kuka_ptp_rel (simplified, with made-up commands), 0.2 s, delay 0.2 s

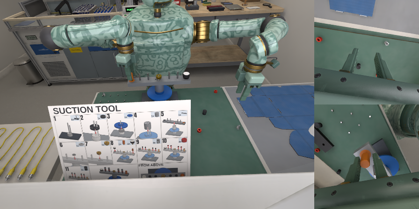R joints 125 41 -84 131 -105 114 165, 375 -135 182, 2 2 -100, -93 36 -1, 28. L joints 131 64 -107 107 -115 113 -89, 500 339 145, 1 0 -100, 100 -7 1, 39. Torso joints 194. Base. Camera 986 -6 577, -72 -2 -70, 2 100 -5

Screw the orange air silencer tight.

R: PTP_REL {A1 1.26, A2 0.09, A3 -1.38, A4 -0.18, A5 0.93, A6 -1.14, A7 -23.75}
L: PTP_REL {A1 0.00, A2 -0.08, A3 0.01, A4 0.00, A5 0.00, A6 0.02, A7 0.07}
